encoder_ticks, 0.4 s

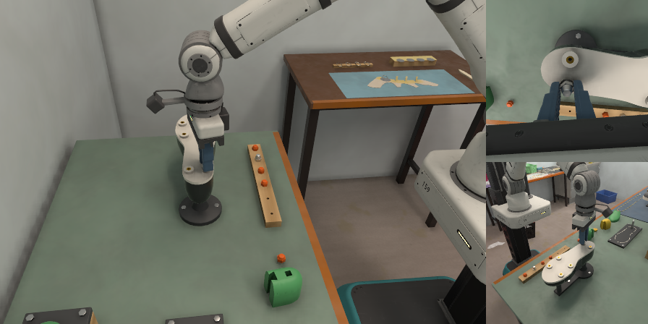R joints 4 40 84 0 57 163, 674 -49 938, 0 0 -100, 23 -97 0, 17. Torso joints 480. Camera 666 557 1404, -9 -79 -61, -100 9 2
2098,2501,2998,2044,2692,3899,17,480

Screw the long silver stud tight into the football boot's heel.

2098,2501,2995,2044,2695,3899,32,480
